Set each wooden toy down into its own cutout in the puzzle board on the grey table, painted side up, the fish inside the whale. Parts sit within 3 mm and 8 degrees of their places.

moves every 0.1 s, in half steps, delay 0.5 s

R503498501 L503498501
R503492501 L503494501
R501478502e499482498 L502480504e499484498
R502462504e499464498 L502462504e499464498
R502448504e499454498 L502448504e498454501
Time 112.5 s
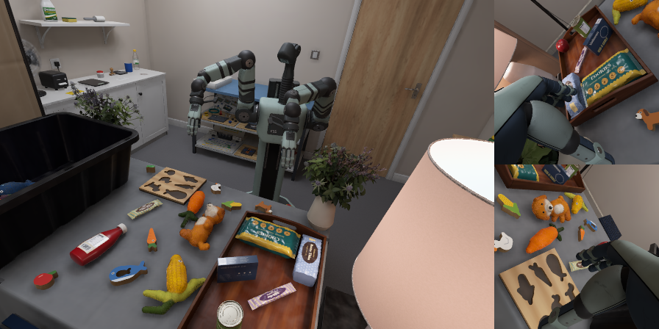C531 R452624529500600500493500400081t513490603i518589604m503589605r489590602e505550586 L549626476500600500507500600080t513510603i518411604m503411605r489410602e599566549

R504448503e500456500 L504448503e498456501
R503450501e500458500 L503450501e497458499
R503458501e499458498 L503456501e499460498
R501470502e496460493 L501470502e501462493
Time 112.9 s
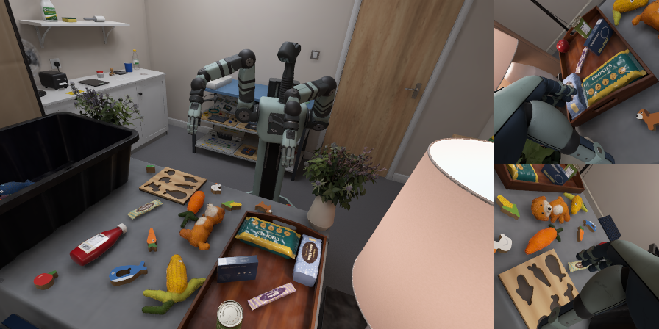C531 R452621529500600500493500400081t513490603i518589604m503589605r489590602e505549586 L549623476500600500507500600080t513510603i518411604m503411605r489410602e599565550

R502486504
hold
hold
hold
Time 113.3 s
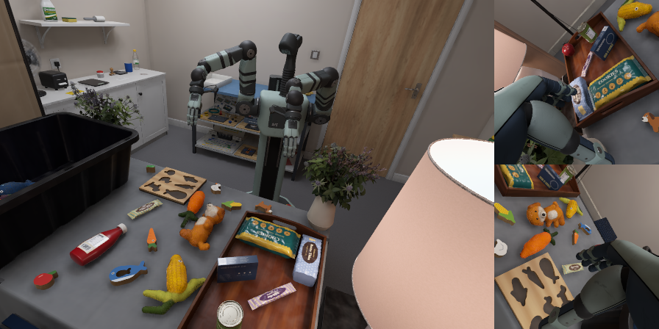C531 R452611529500600500493500400081t513490603i518589604m503589605r489590602e505540586 L549612476500600500507500600080t513510603i518411604m503411605r489410602e599555550

hold
hold
Rr500497501 L504498503
Ri501500500m501500500r500480499
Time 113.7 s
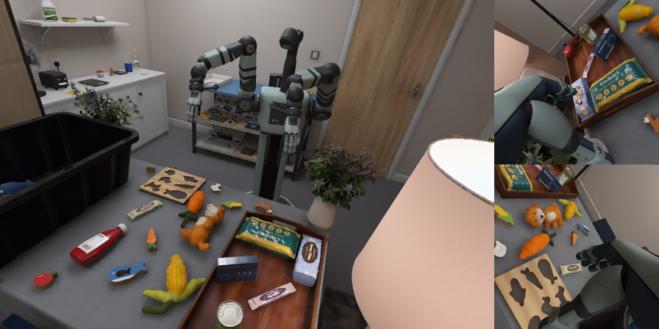C531 R452609529501600500493500400081t513490603i518589604m503589605r489590602e505534585 L549610476500600500507500600080t513510603i518411604m503411605r489410602e599550549

Ri502500500r501451484
Rm502500500r502450462
Rr502469458
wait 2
Rr500500495
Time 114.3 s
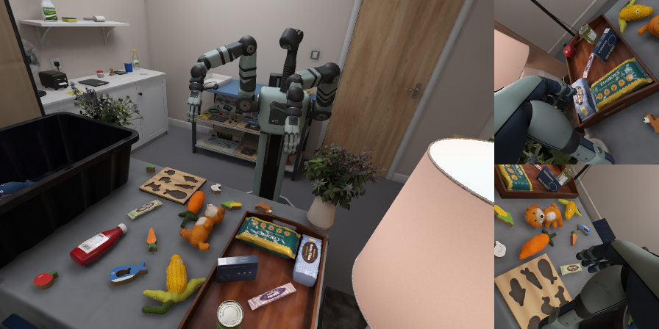C531 R452608529500600500493500400081t513490603i518589604m504589605r489583603e505534586 L549610476500600500507500600080t513510603i518411604m503411605r489410602e599550549

R505504497t500502501i500495501m500498500 L507492501498502501500
R517520484500496500500t500506501i500491501m500494500e506510461 L524476494490504503500
R531540468500492500500t500509501i500489501m500491500e512518433 L543458487482508505500
R546564451500488500500t500510501i500494500m500490500e507524424 L555446480477510508500
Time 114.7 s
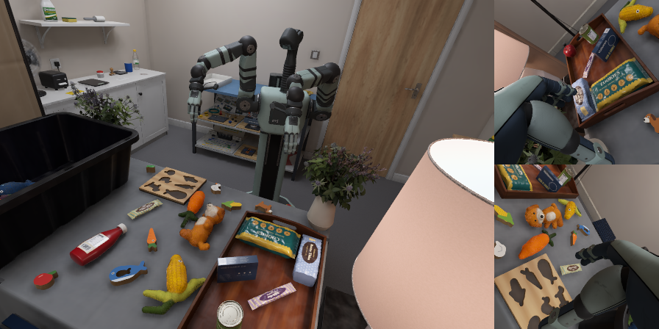C531 R452608529500600500493500400081t513490603i520589604m505589605r491534561e505534586 L549610476500600500507500600080t513510603i518411604m503411605r489410602e599550549

R558580438498484501500t500505500i500496500m500494500 L560440477475512509500
R561588432498482501500t500504500i500496500m500495500 L567434476471514509500
R562590429500482500500t500504500m500495500 L572430478468514508500
R562588424500484500500t500507500r500500499 L578424477466514509500
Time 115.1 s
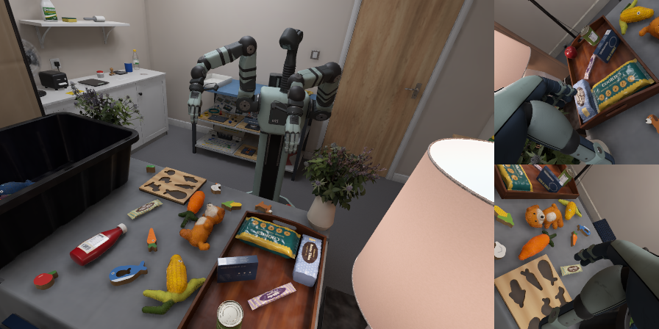C531 R454611527501600500495500400077t513494604i520582605m505585605r491534556e506536579 L552607475499600495509505599080t513510603i518411604m503411605r489410602e605548551

R563588422498484501500t499500500i500501500m500499500 L582422475464516510500
R564586419498482501500t500501500i501500500m500499500 L584420471464516510500
R565586418498482501500 L584420471465516511500
R568588419498482501500i500499500 L580422471467516511500
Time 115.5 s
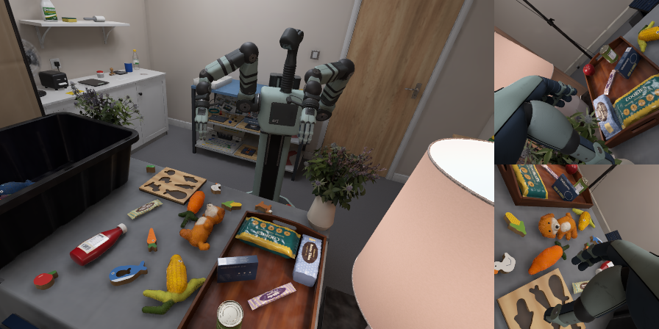C531 R464626515500600500505500400063t513501605i520576605m505577605r491534556e506541568 L563596469493598479516521596080t513510603i518411604m503411605r489410602e617544554

R567588422500482500500e516578435 L575428474466514509500
R566582420500482500500e515580442 L568434475468512508500
R562570420497484499500e509576452 L560440477472512508500
R554554431497486499500e505566463 L552450482479512507500
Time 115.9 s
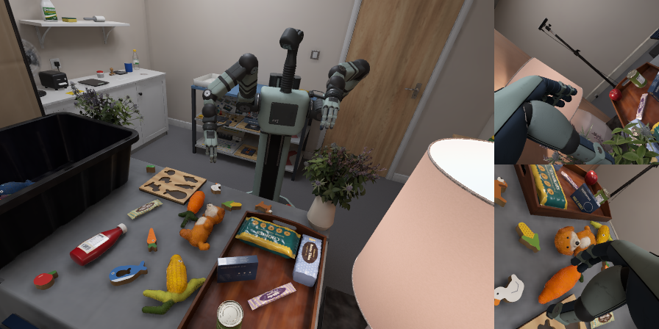C531 R477645498500600500517500402058t512504605i520575606m505574605r491534555e507551552 L579580463483589457524546586080t513510603i518411604m503411605r489410602e637545560

R538540448498488501500 L538462487482508505500
R521522475 L519478497488504504500
R504508495 L504490503
hold
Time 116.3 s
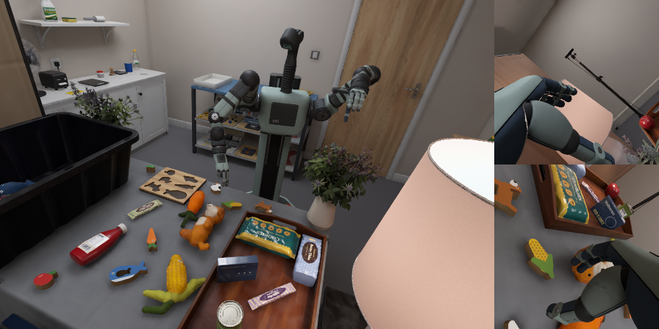C531 R491663481500600501530501405056t513505605i520574606m505573605r491534555e510566539 L594564456472575440528566569080t513510603i518411604m503411605r489410602e652551562

hold
hold
hold
hold
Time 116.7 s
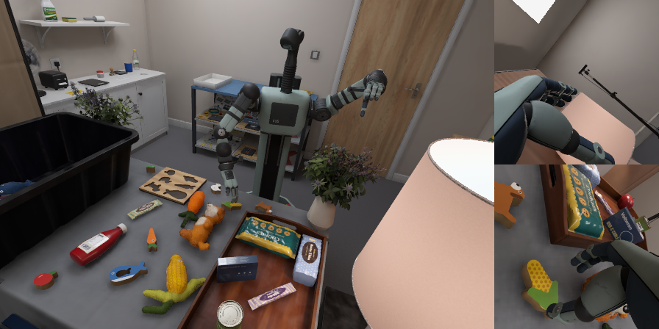C531 R500672470500600500538500407056t513505605i520574606m505573605r491534555e511577534 L603556452466566433529575559080t513510603i518411604m503411605r489410602e658555562

hold
L497498506
R498496505 L497496506
hold
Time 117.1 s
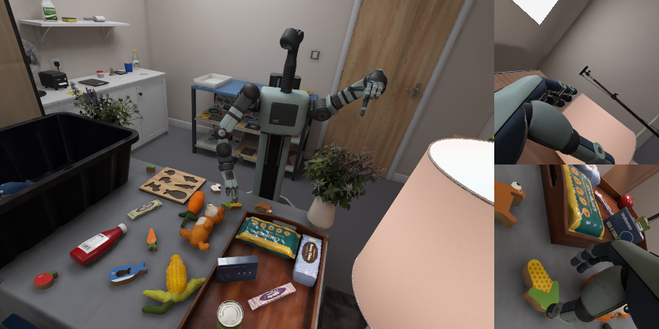C531 R499673470500600500538500407056t513505605i520574606m505573605r491534555e511577534 L602556452465565433529576558080t513510603i518411604m503411605r489410602e658556562

R499498503
hold
hold
R499512503
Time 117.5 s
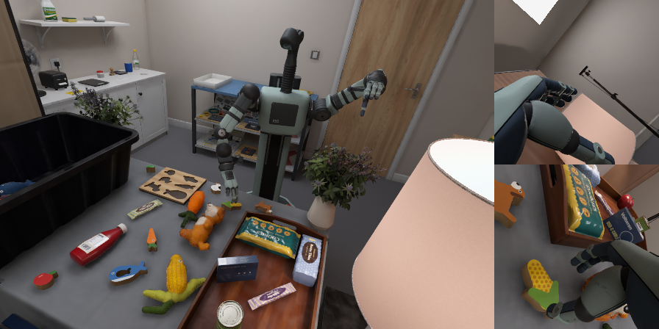C531 R499673470500600500538500407056t513505605i520574606m505573605r491534555e511577534 L602556453465565433529576558080t513510603i518411604m503411605r489410602e658555562

R499532503
R501546502501500497500
R501546502i500501500
R499536503t500503500i500497500m500496500
R499524503t500504500i500496500m500495500
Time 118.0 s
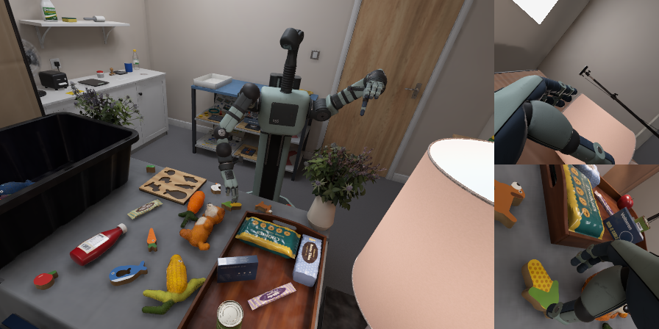C531 R499673470500600500538500407056t513505605i520574606m505573605r491534555e511577533 L602556453465565433529576558080t513510603i518411604m503411605r489410602e658555562

R499514503t500504500
R499506503t500501500i500500499m500499500
R499502503t500505500i500498500m500497500
Rt500501500m500499500
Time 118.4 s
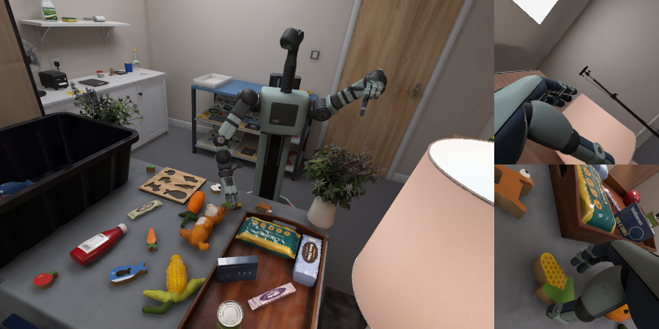C531 R500682470501600500538500407056t513505605i520574606m505573605r491534555e509582531 L602556453465565433529576559080t513510603i518411604m503411605r489410602e658555562

Rt500502500m500499500
Rt500506499i500496499m500496499r500500499
Rt500503500i500497500m500496500r500500501
Rt500504500i500495500m500495500r500500501
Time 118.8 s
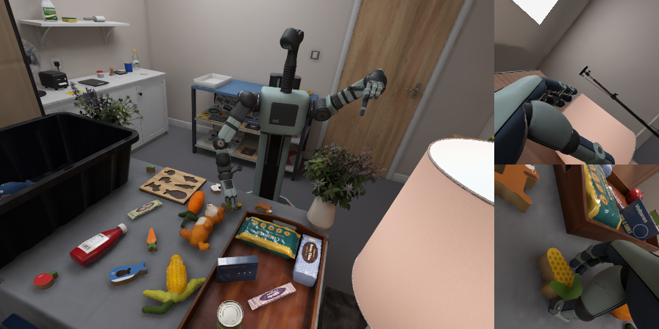C531 R500684470501600500538500407049t513509605i520570605m505569605r491534555e508585531 L602556453465565433529576558080t513510603i518411604m503411605r489410602e658555562

Rt500499500i500495500m500501500
Ri500495500m500501500
Ri500495500
Ri500496500
Ri500495500
R499494503t500504500i500499500m500498500
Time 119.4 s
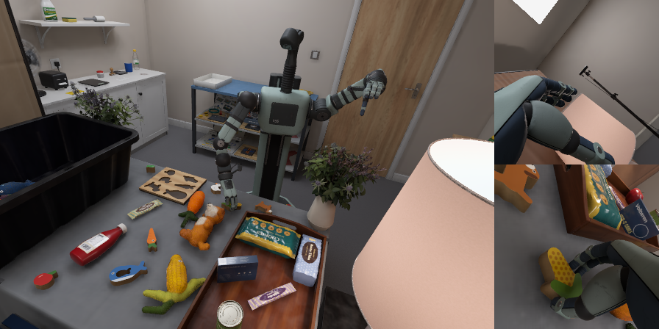C531 R500685470501600500538500407040t513513605i520565605m505565605r491534555e508585530 L602556453465565433529576558080t513510603i518411604m503411605r489410602e658555562

R500474504t500509499i500498499m500496499r500500498
R498450510
R491430530498508501500t500506499r500500497
R476426553500518500500t501506499i499497499
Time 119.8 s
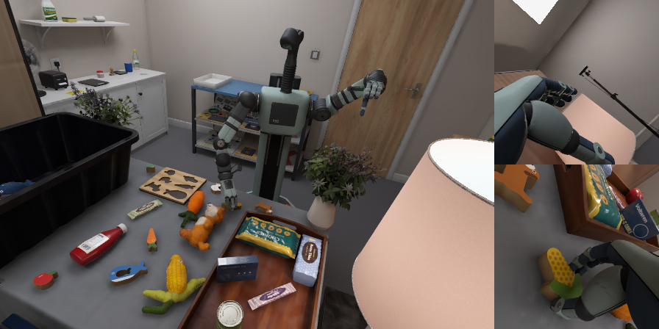C531 R500685470501600500538500407039t513512604i520560605m505566605r491534556e508585530 L602556453465565433529576558080t513510603i518411604m503411605r489410602e658555562

R457448577500526500500t501507499i499496499m500496499r500500498
R439476591500532500500t501508499r500500498
R422494588500532500500t501509499i499495499r500500498 L496500502
R411500581500528500500t501510499m500496499r500500498e460486510
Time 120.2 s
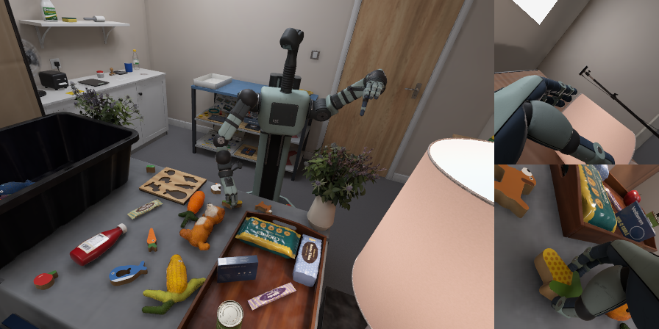C531 R499678471501600500537500407035t513514604i520559605m505565605r491534554e510578533 L602556453465565433529576559080t513510603i518411604m503411605r489410602e658555562

R403504574502524499500t501511498i499494499m500494499r500500498e446496506
R400506571502522499500i500493499r500501498
R397506566500520500500t501512498r500501498
R396506559501518502500m500494499
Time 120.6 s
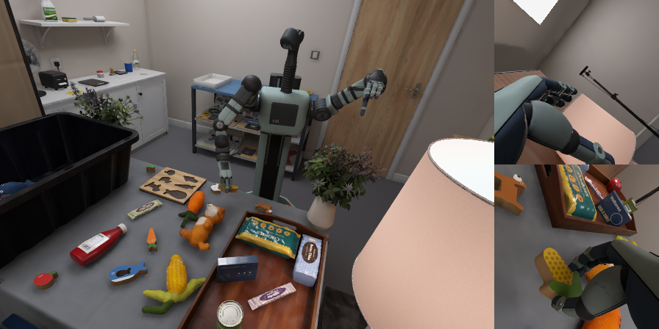C531 R492669485500600499521499402035t513514604i520559605m505565605r491534552e511568538 L602556453465565433529576558080t513510603i518411604m503411605r489410602e658555562

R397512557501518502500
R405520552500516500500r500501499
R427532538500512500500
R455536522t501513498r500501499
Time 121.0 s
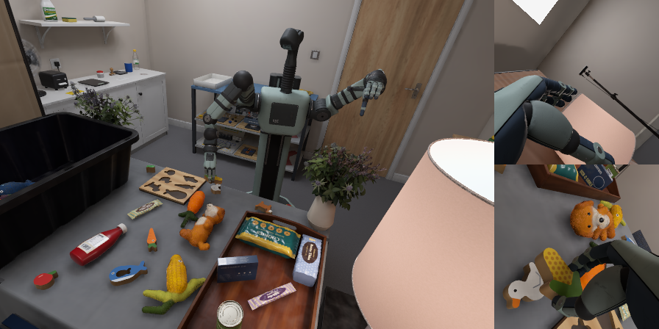C531 R472670501501600500502500400034t513515604i520559605m505564605r491534549e500566540 L602556453465565433529576558080t513510603i518411604m503411605r489410602e658555562

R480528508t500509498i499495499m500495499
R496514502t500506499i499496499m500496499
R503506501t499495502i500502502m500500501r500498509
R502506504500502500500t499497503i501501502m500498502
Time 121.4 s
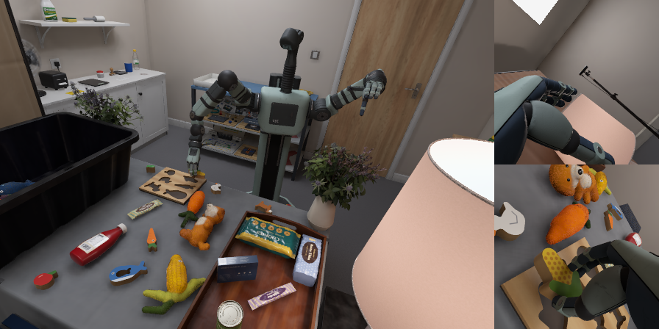C531 R451673512500600500490500401034t513515604i520558605m505564605r491535548e483568544 L602556453465565433529576558080t513510603i518411604m503411605r489410602e658555562

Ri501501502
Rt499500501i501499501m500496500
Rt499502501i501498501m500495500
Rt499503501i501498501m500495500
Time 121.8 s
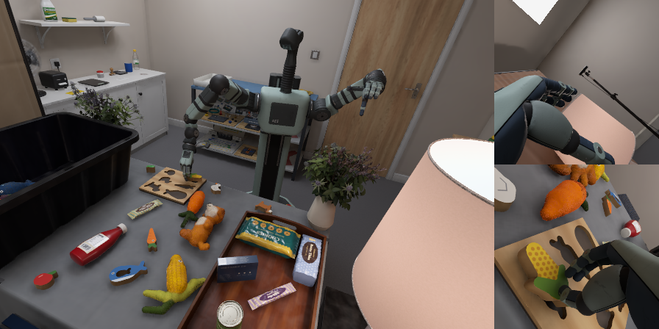C531 R445678515500600499487499401012t514529602i519550603m505556604r491536547e476573544 L602556453465565433529576558080t513510603i518411604m503411605r489410602e658555562

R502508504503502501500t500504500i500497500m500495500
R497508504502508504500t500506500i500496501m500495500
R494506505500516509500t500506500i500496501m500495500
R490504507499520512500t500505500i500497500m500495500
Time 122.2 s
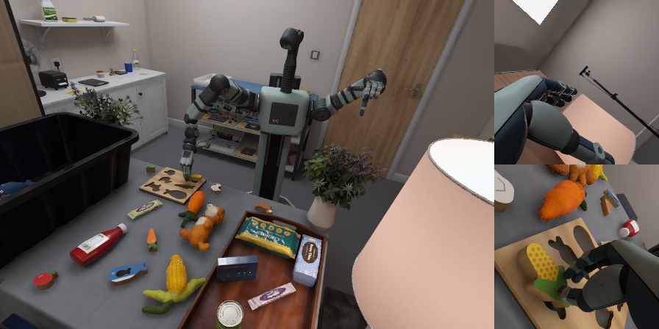C531 R444678515500600498486498401011t513528604i519549604m505554605r491534556e476573544 L602556453465565433529576558080t513510603i518411604m503411605r489410602e658555562

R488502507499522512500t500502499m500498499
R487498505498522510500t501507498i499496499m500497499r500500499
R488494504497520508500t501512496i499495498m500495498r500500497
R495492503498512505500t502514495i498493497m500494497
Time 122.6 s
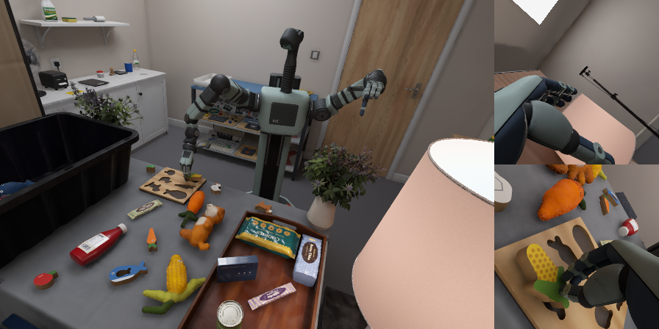C531 R444678514498600498482498402000t512533605i520543606m505547605r491534556e478573543 L602556453465565433529576558080t513510603i518411604m503411605r489410602e658555562

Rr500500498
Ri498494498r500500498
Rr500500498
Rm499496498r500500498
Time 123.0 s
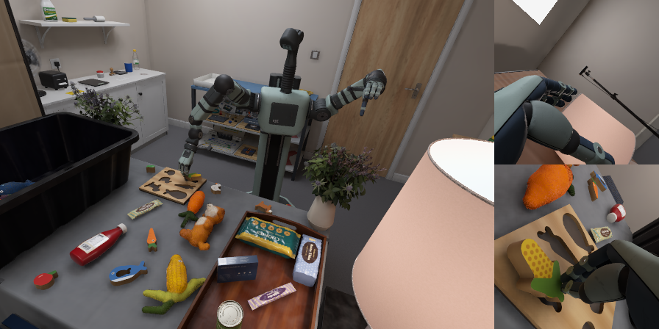C531 R441678515491600498469496405000t512535605i520542605m505544605r491534556e482572542 L602556453465565433529576559080t513510603i518411604m503411605r489410602e658556562

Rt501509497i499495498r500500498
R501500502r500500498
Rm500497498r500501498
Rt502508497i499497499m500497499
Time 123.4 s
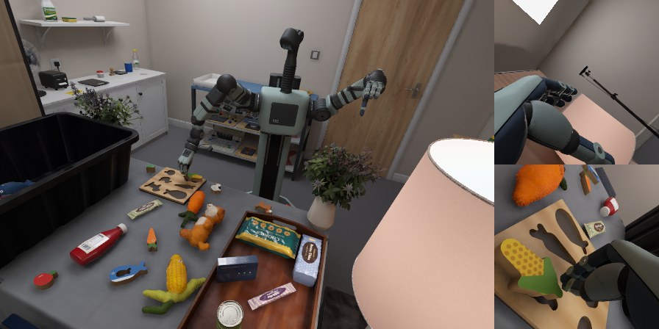C531 R441677515489599498464494407000t512538604i520542606m506543604r491534552e484571541 L602556453465565433529576558080t513510603i518411604m503411605r489410602e658555562

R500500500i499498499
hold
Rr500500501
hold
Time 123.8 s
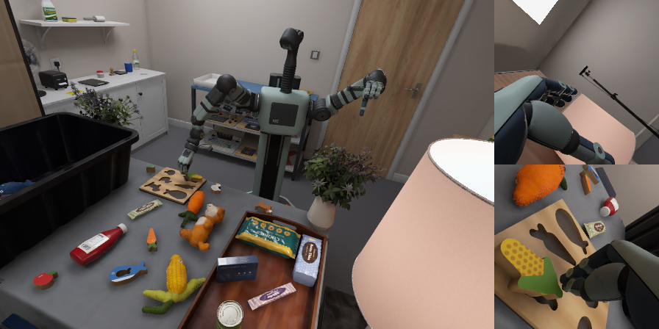C531 R441677515489599498464495407000t512537604i520540605m505543605r491534550e484571541 L602556453465565433529576558080t513510603i518411604m503411605r489410602e658555562

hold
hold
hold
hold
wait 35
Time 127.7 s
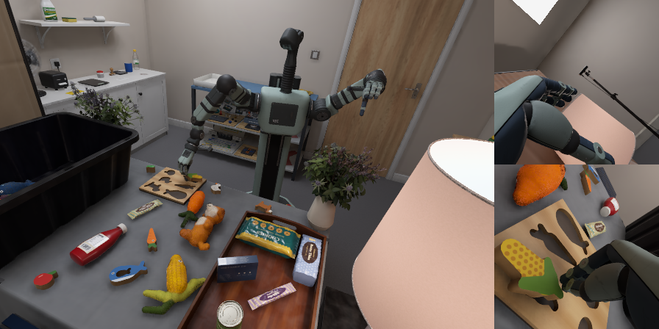C531 R441677515489599498464495407000t512537604i520540605m505543605r491535549e484572541 L602556453465565433529576558080t513510603i518411604m503411605r489410602e658555562

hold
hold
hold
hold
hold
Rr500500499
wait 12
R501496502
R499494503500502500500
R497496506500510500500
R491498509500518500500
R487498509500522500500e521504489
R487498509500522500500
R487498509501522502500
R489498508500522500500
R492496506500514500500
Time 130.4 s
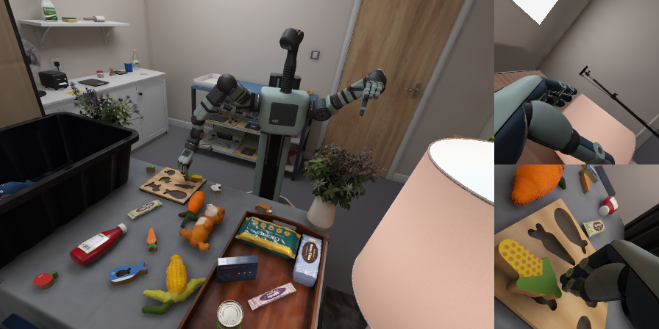C531 R440677515489599499462495408000t512537604i520540605m505543605r491535549e485571541 L602556453465565433529576558080t513510603i518411604m503411605r489410602e658555562

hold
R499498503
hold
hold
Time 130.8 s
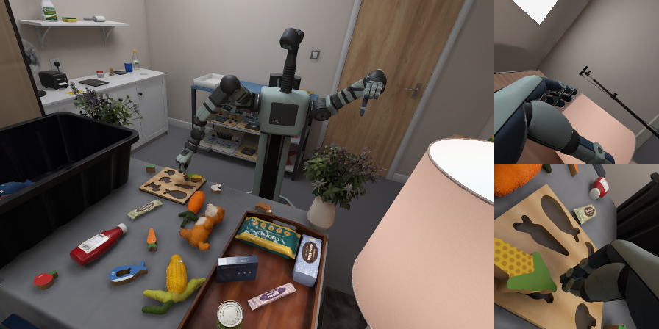C531 R437677517489599501446495416000t512537604i520540605m505543605r491535549e489571539 L602556453465565433529576558080t513510603i518411604m503411605r489410602e658555562

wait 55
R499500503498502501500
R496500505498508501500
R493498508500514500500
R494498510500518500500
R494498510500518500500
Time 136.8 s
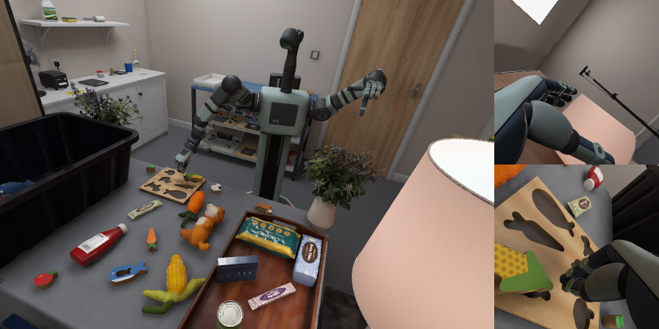C531 R436676517489599501443495418000t512537604i520540605m505543605r491535549e490571539 L602556453465565433529576558080t513510603i518411604m503411605r489410602e658555562

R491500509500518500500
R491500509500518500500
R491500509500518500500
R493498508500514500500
